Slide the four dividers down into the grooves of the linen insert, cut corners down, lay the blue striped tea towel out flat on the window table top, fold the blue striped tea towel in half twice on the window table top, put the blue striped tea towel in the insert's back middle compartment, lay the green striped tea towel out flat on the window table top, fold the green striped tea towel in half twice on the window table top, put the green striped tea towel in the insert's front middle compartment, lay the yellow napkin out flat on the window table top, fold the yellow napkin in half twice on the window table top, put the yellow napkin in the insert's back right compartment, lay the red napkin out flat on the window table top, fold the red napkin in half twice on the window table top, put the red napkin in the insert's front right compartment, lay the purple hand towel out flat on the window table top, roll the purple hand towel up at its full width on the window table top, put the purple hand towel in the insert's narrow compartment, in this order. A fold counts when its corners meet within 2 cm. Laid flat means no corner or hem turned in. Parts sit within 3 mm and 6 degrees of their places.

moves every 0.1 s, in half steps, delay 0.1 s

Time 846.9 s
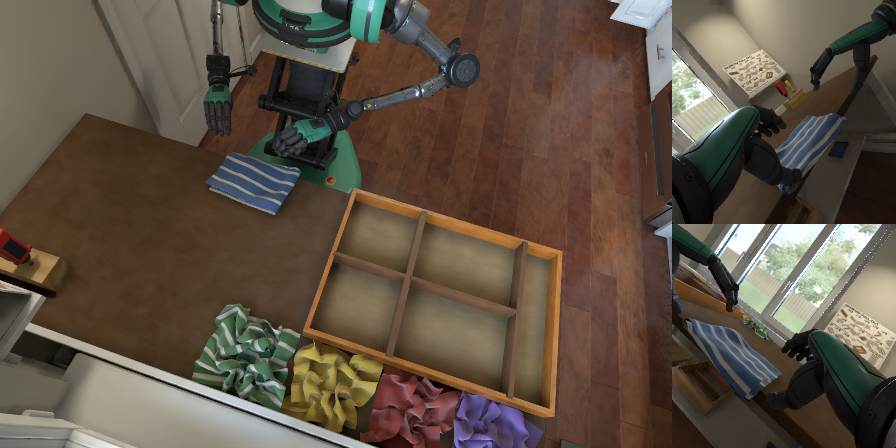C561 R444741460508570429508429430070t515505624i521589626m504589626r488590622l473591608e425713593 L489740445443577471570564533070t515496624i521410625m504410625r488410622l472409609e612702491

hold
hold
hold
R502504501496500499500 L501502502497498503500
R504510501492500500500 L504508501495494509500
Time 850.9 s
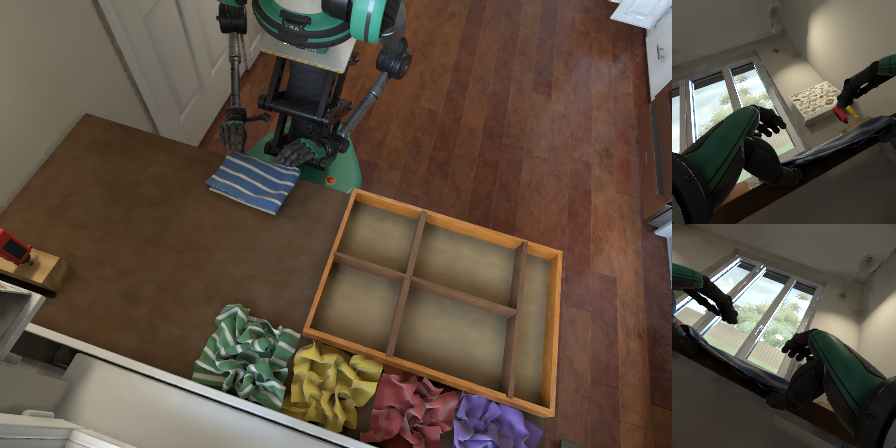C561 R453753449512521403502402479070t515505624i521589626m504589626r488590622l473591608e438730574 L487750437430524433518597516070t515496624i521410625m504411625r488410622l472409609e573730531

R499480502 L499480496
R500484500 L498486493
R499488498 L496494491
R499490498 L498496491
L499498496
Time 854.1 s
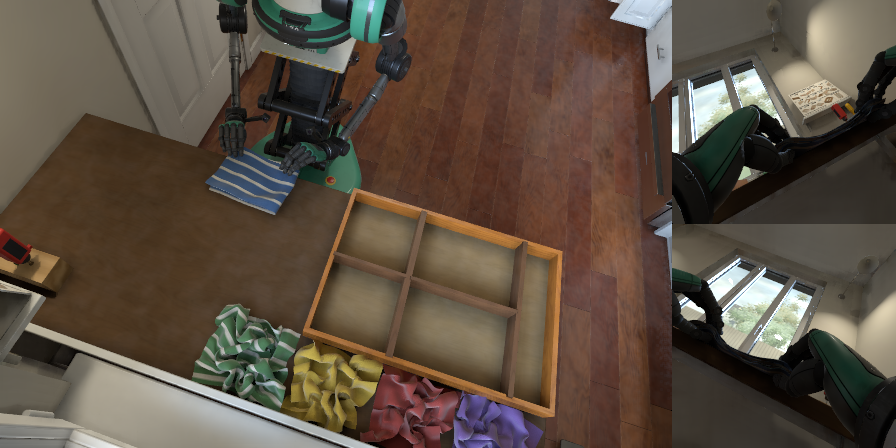C561 R452755450511520403503402480003t515534625i521552626m503551627r488551622l472551610e438730574 L487753436430524433518597516004t515465624i521445626m504447626r488446622l472410609e573731530

Rt500511497i499494498m501494497 Lt500495500i500506500m500506500r500505500
Rt502523492i499489496m501491496 Lt500493499i500507498r500505500
Rt503533486i498484493m501489494 Lt500491497m500504498
Rt504534485i498482492m502488493 Lt501480493i499510496m500508496
Lt502472490i499514495m500510495l501501500
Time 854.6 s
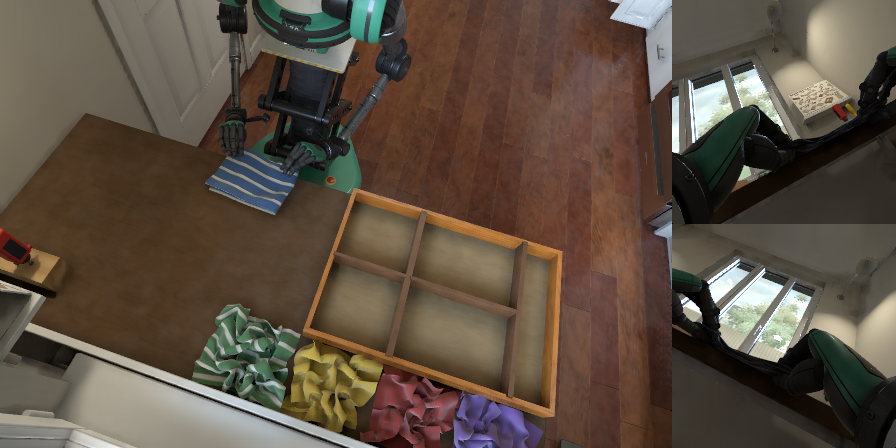C561 R452755450511520403503402481001t515534626i522550626m502550627r488548622l472548609e438730574 L487753436430524433518597516002t515466626i521449626m504449627r488452622l472410609e573731530

Lt503467487i499516494m501511495
Lt504465485i498517493m502511494l500501500
Li498518492l500502501
Rm496488494
hold
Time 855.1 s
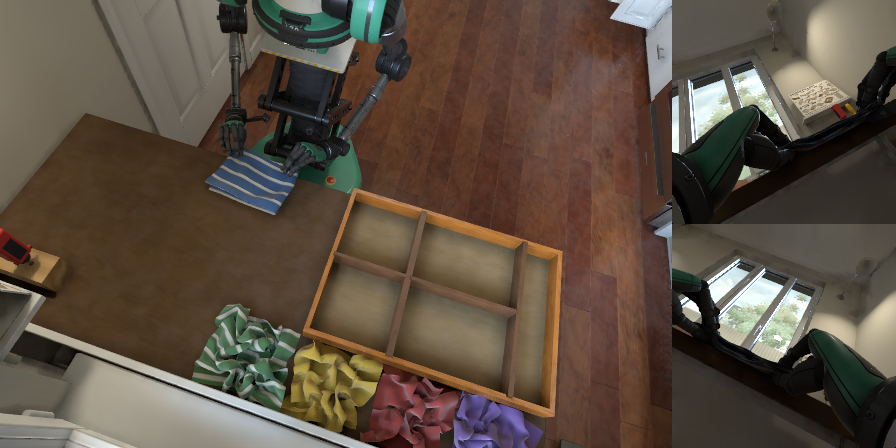C561 R452755450511520403503402480001t516535626i521551626m509551627r488547622l472548609e438730574 L487753436430524433518597516001t515465626i519449626m505450627r488452622l472411609e573731530

Ll500499500
hold
R499494498502500499500t504536483i498480491m501487493 L501494498502500501500t504463483i498520491m499513493
R498486493505498497500t504537483m501486493 L499486496504498499500t502470487i499516493m499511494
R495476488509498496500 L496476491509498496500t501478493i499511496m497508496l500498499
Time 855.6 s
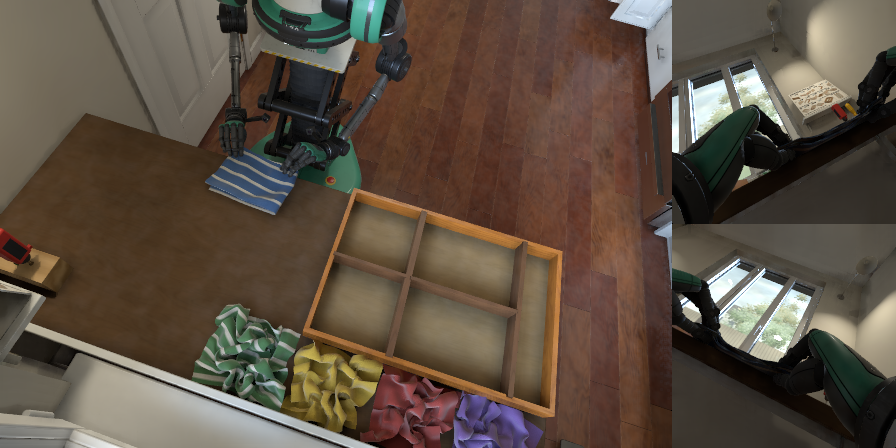C561 R452755450511520403502402480001t516535625i521550626m506551627r488547622l472548609e438730574 L487753436430524433518597516001t516465626i521449626m507450627r488452622l472412610e573731530

R492466483511498497500t503538482 L496468486512498495500
R490456476514496496500 L494462484514496496500t501479493
R491452474516494494500t503531487i497484493m503490494 L493454481516494494500
R491446474517494492500t502523492i498489495m503492495 L493448479518494495500
R491442474519496493500t501521493i497490496m503493496 L494448477519496493500t501477491i498512495
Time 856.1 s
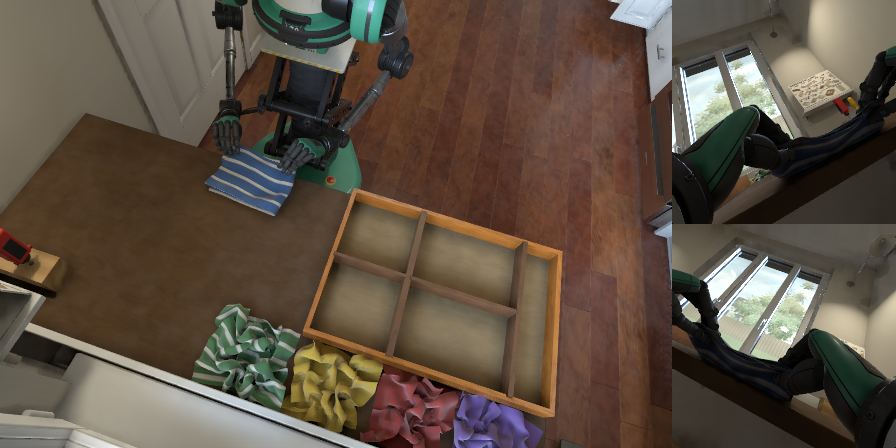C561 R450747445515530406499405469001t515534626i523550626m501550627r488547622l472548609e433729576 L486745432433535434521594528001t516465626i522449626m503450627r488453622l473413610e575730531

R491442474519496493500t501524491i496488495m503492496 L494450477519496493500t501478493
R491444474519496493500t502522492 L492448477516494494500
R489446474519496493500t502521493i500488495 L490450476518494495500
R489450472519496493500t502522492i500487495 L489452472519496493500
R488452468521498491500t502526490i499486494m501491495 L490454470521498493500t502477492i500513495
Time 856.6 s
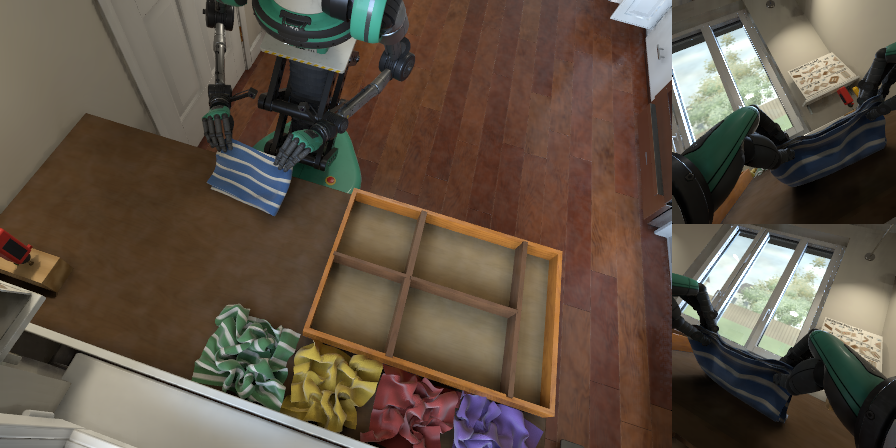C561 R448733439521545413495412453001t515534626i520551626m504550627r488547622l472548609e426728575 L484732426438549438525586544001t515465626i520448626m503450627r488453622l473413610e575731529

R489452464521498491500t501521493i498488496m501492496 L491456466521498491500
R488454461521498491500t502524492i499487495m501491496 L489456464523498492500
R489456459523500494500t503527489i499485493m501491495 L488458463523500492500
R487458457524500494500t503531487i499484493m501490494 L488460461523500492500t502474490i499515494m502509495l500497499
R485458456523500492500t504534485i501482492m502489494 L491460460523500492500t503471488i499517493m502510495
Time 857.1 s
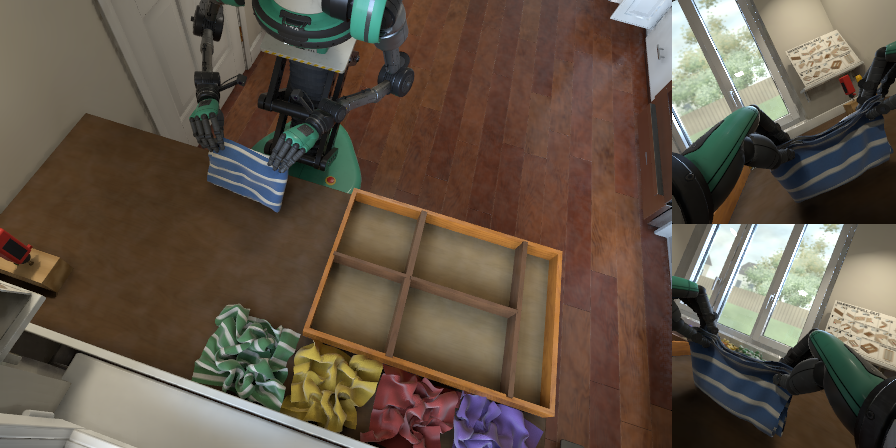C561 R445722430527559424490423437001t514534626i518551626m503549627r488547622l472548609e418730563 L481721417443564449530574560001t515465626i521448626m503450627r488453622l473413610e574735513

R483458458523500492500t505536483i501480491 L491458460523500492500t503468486i498518492m502511494
R485456458523502492500t504538482i497480490m501488493 L488458461523500492500t504465483i499520491m501512493l500498499
R486454461523500494500 L488458463523500492500t504462482i500521491m501513493
R488452463523500492500 L488456463523500492500t503465484i497519492m501512494
R488450468523500494500i496480491m504488494 L489452466523500494500t504463483i497520491
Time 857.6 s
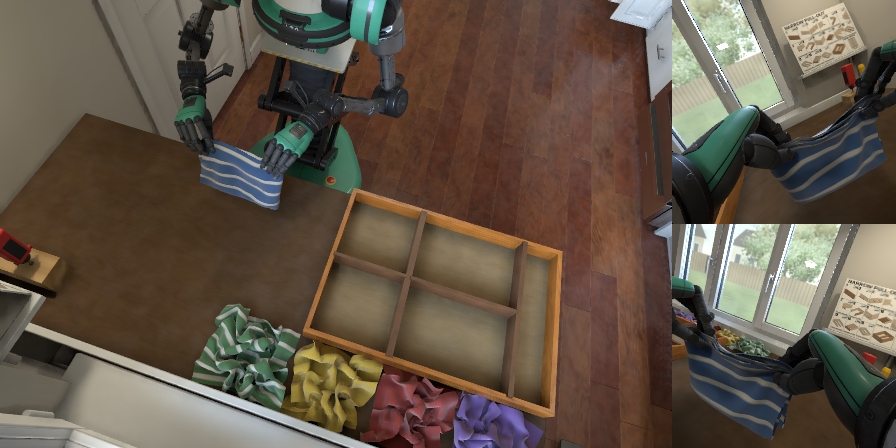C561 R441711418532573439485440421000t515535626i522550626m501550626r488547622l472548609e408729537 L478711407449578465535556575000t515465626i521449626m501450627r488453622l473414610e564734485

R491446473521500493500 L492448471521500493500t504462481i498521490m504512493
R494450477518500495500 L494450477519500493500t504464484i499519492m504511494
R494456484516500494500 L494458484516500494500t502472489i499514494m503509495
R495466488514500496500t503531487i497485493m503490495 L497468489512500495500t501477492i498512495m501508496
R496476493509500498500t502523492i498489495m503492496 L498476491507500496500t500478493i497511496m498508496l500496499
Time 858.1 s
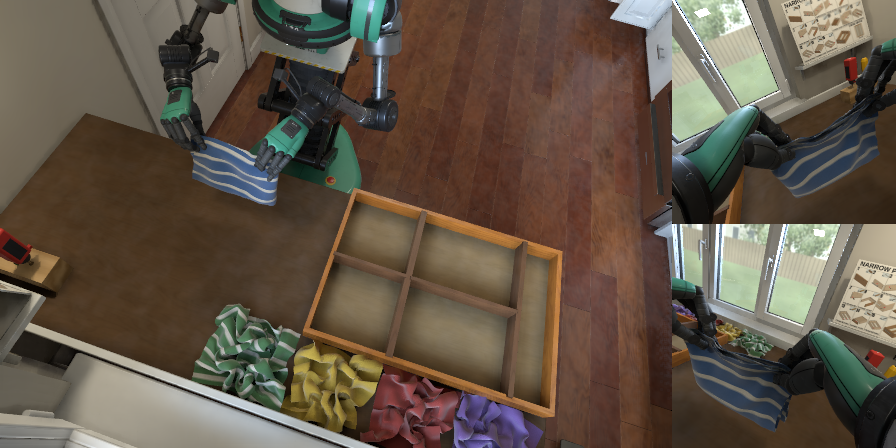C561 R440700413536580451482454413001t515534626i522550625m502549627r488547622l472548609e405724522 L476700401453585479538542583001t517465626i523450626m506450627r488453622l473414610e556729470

R497484495504500499500t502521493i497490496m503493496 L500484494504500499500
L499492498t501478492
R500498500
hold
hold
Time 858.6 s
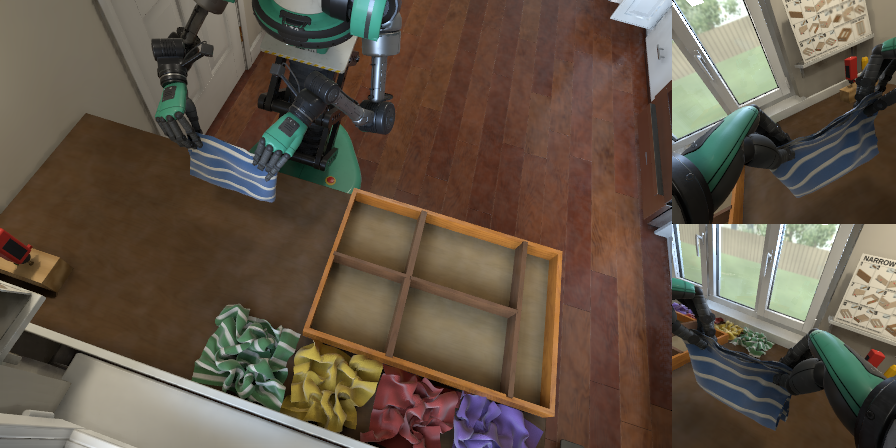C561 R439696412537581455482459411001t515534626i520551626m504549626r488547622l472548609e404722518 L476697400454587482538538584001t515465626i521448626m503450627r488453622l473410609e554726465

hold
hold
hold
hold
hold
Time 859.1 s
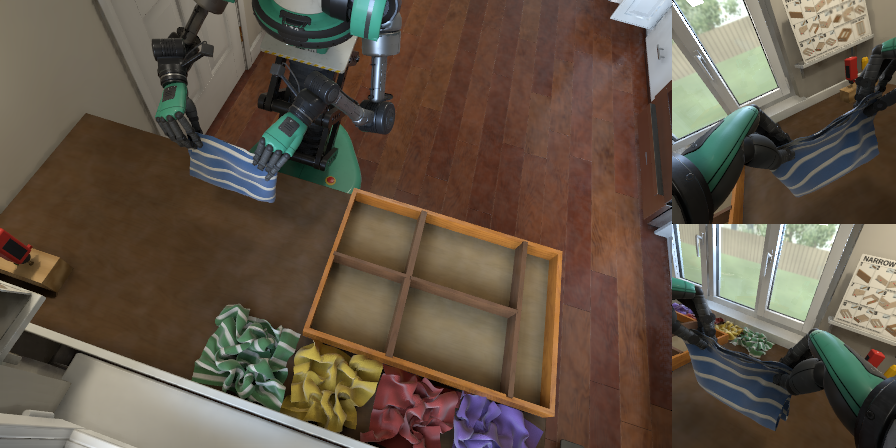C561 R439696412537581455482459411001t515534626i520551626m504549626r488547622l472548609e404722518 L476697400454587482538538584001t515465626i521449626m503450627r488453622l473410609e554726465

hold
hold
hold
B500501500
B501506500
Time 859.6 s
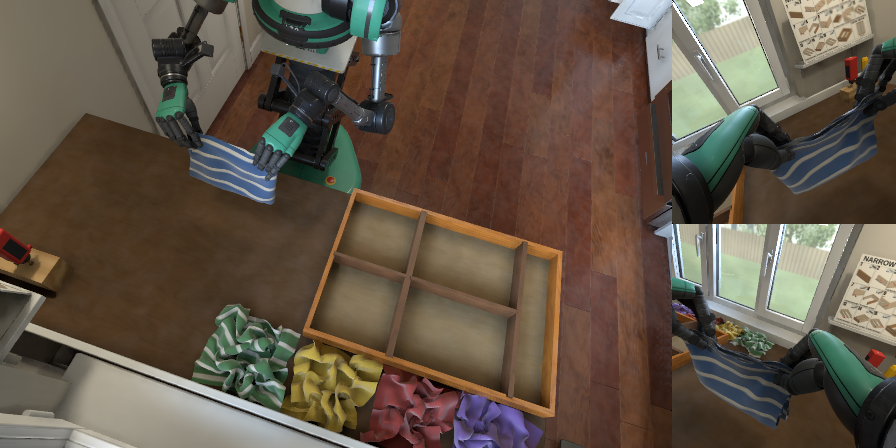C561 R439696412537581455482459411001t515534626i520551626m504549626r488547622l472548609e404722518 L476697400454587482538538584001t515465626i521449626m503450627r488453622l473410609e554726465

B503513500
B505520500
B506526500
B507533500
B508539501
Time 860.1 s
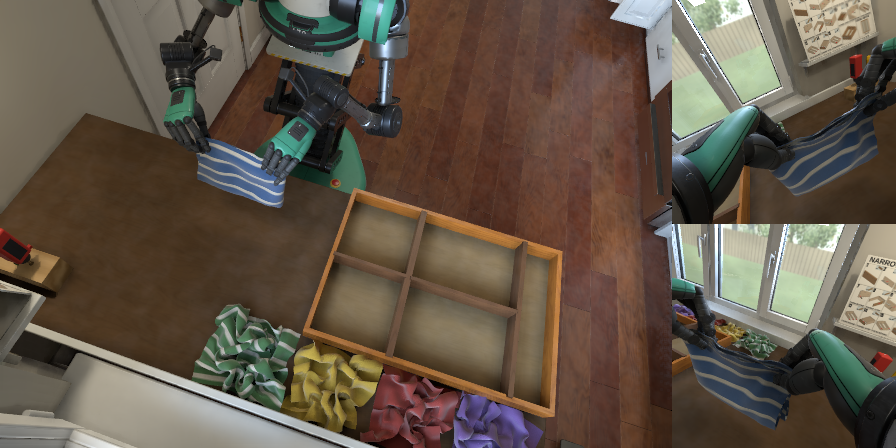C561 R446696408537581455482459411001t515534626i520551626m504549626r488547622l472548609e411722514 L482697396454587482538538584001t515465626i521449626m503450627r488453622l473410609e560726461

B510545501
B511550501
B512556500
B513560500
B515564501
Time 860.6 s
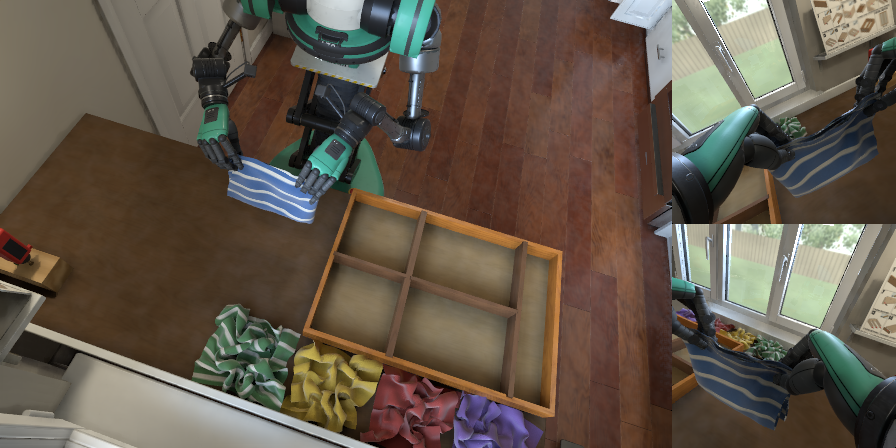C561 R470697394537581455482459411001t515534626i520551626m504549626r488547622l472548609e438722498 L507697382454587482538538584001t515465626i521449626m503450627r488453622l473410609e587726446

B515567501
B515570501
B516572501
B517574501
B516575500
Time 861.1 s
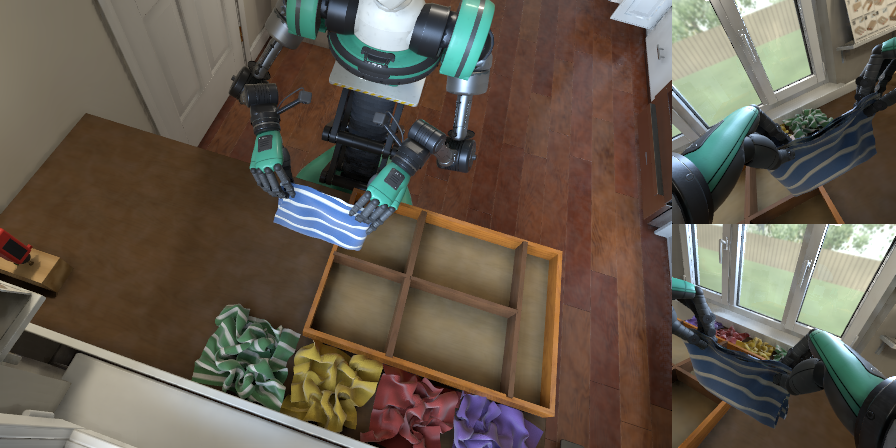C561 R502696375537581455482458411001t515534626i520551626m504549626r488547622l472548609e470722478 L539697363454587482538538584001t515465626i521449626m503450627r488453622l473410609e620726427

B516575500
B516575501
B516573501
B516571501
B516569501
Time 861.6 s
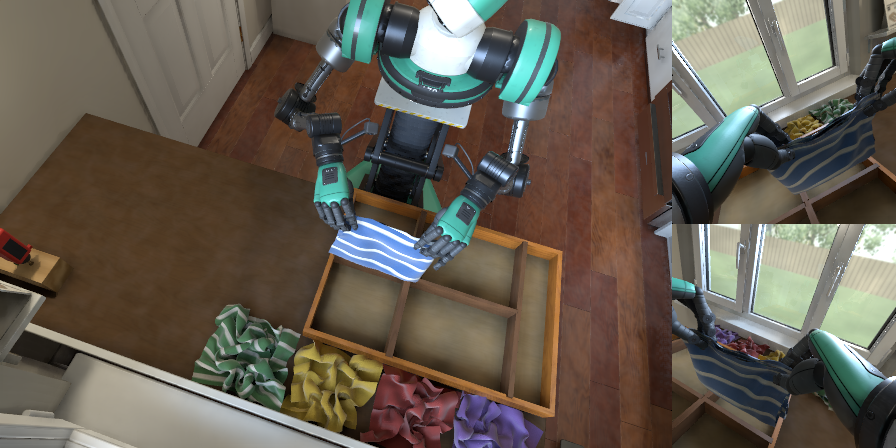C561 R533696357537581455482459411001t515534626i520551626m504549626r488547622l472548609e497722463 L570697345454587482538538585001t515465626i521449626m503450627r488453622l473410609e647726412

B515566501
B513562501
L499498502 B512558500
B512554500
B511548501
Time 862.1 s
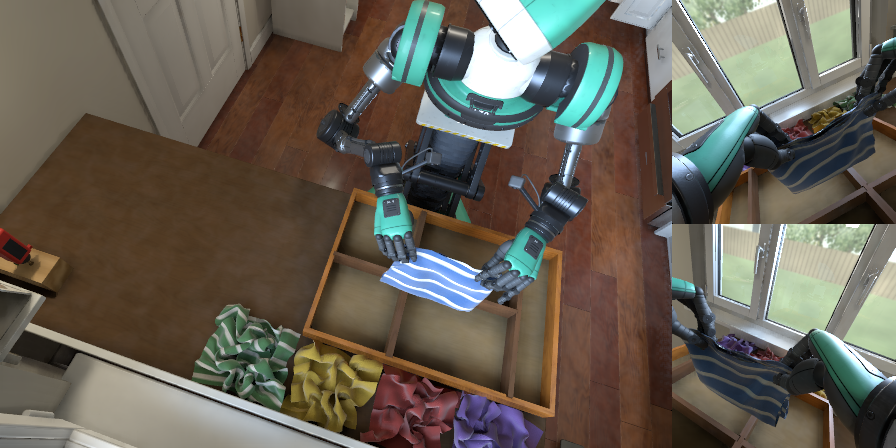C561 R563696339537581455483459411001t515534626i520551626m504549626r488547622l472548609e527722445 L600697328454587482537538585001t515465626i521449626m503450627r488453622l473410609e677726395

B509542501
B508536500
B507531500
B505524500
B504517500
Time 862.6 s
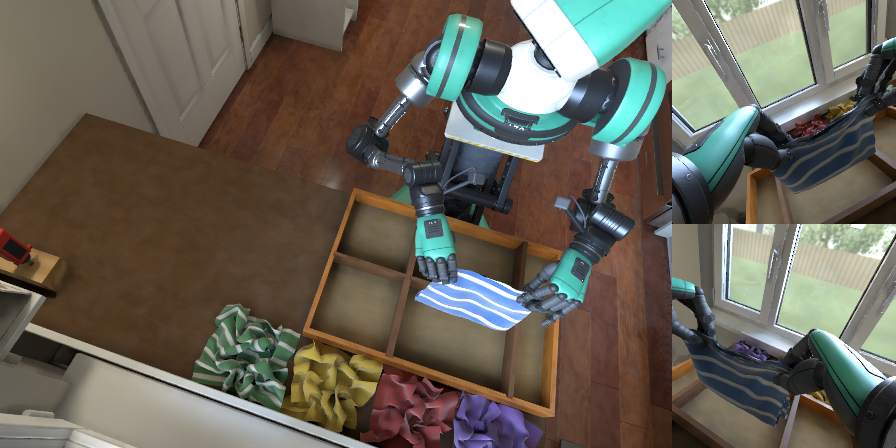C561 R582696328537581455483459411001t515534626i520551626m504549626r488547622l472548609e546722434 L619697317454587481537538585001t515465626i521449626m503450627r488453622l473410609e696726384

B502509500
hold
hold
hold
hold
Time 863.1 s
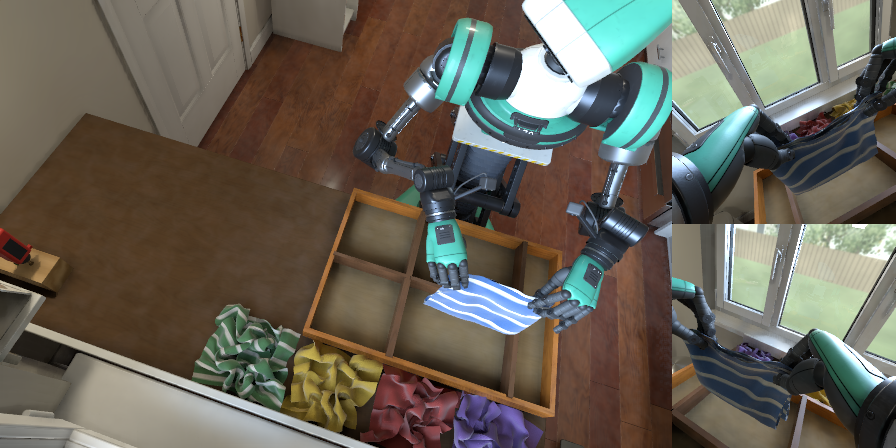C561 R586696326537581455483459411001t515534626i520551626m504549626r488547622l472548609e550722432 L623697315454587481537538585001t515465626i521449626m503450627r488453622l473410609e700726381

hold
hold
hold
hold
hold
